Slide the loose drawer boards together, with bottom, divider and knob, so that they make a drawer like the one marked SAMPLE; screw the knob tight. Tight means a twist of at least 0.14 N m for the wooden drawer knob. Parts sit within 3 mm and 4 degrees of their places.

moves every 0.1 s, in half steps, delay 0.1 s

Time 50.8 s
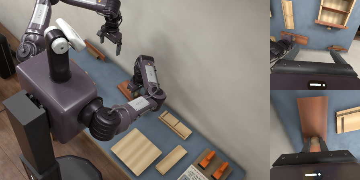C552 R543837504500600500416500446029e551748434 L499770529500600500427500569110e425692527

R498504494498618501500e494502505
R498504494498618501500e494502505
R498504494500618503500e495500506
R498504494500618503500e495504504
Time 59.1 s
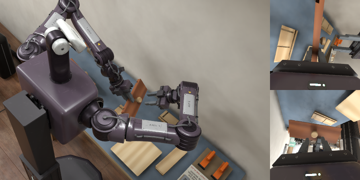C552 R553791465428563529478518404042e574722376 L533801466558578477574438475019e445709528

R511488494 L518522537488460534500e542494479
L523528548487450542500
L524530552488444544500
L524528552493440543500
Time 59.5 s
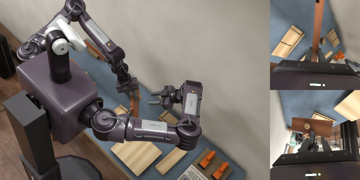C552 R556789464428563529478518404042e573721376 L537807475540590484592461507019e453709524

L521530552497438542500
L523528550502438539500
L522530549505438536500e573524434
L519534541506448531500
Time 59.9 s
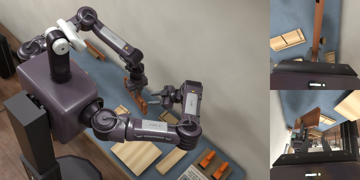C552 R556789464428563529478518404042e573721376 L543814487514599495585491552019e467714515

L513538530507464520500
L504536519506480511500
L499526508502492503500
L496514501
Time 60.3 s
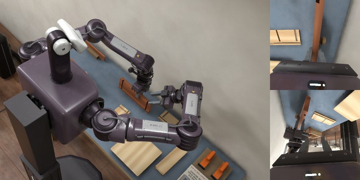C552 R556789464428563529478518404042e573721376 L546823492500600500571500571019e478721504

L494504499
hold
hold
hold
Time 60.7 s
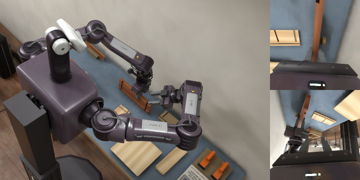C552 R556789464428563529478518404042e573721376 L546824492500600500571500571019e478722504

hold
hold
L496494501
hold
hold
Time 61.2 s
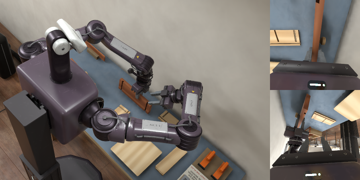C552 R556789464428563529478518404042e573721376 L546824493500600500571500571019e478722504

hold
L496500501
L496504501
L494510499
L494512499
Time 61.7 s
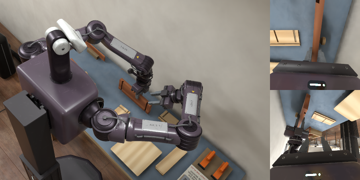C552 R556789464428563529478518404042e573721376 L546825493500600500571500571019e478723504

L494510499
L497506500
L497502500
hold
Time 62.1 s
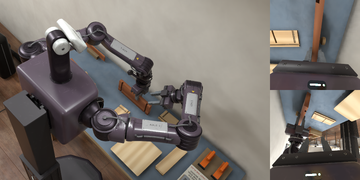C552 R556789464428563529478518404042e573721376 L546827493500600500571500571019e479724504

hold
L496500501
hold
L496500498500500500500
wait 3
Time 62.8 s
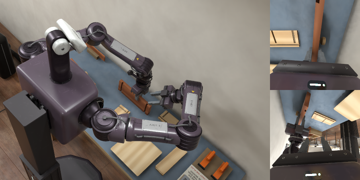C552 R556789464428563529478518404042e573721376 L546828493500600500571500571019e479725503

hold
L496504498
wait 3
L496504498500500500524
hold
hold
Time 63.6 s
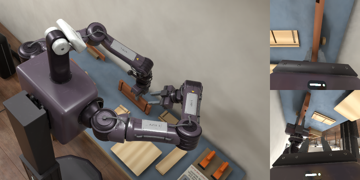C552 R556789464428563529478518404042e573721376 L546828493500600500571500571019e479725503

hold
hold
hold
hold
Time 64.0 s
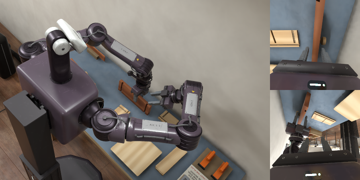C552 R556789464428563529478518404042e573721376 L546829492500600500571500571043e479725503

hold
hold
hold
L497496502
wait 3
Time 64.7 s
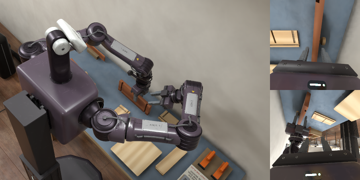C552 R556789464428563529478518404042e573721376 L546828493500600500571500571043e479725503

R493492500504500492497 L496480498
R490484503508502484500 L493460498500502500540
R485472504511502472500 L486444491500512500540
R479462506515502461500 L473440478500528500540
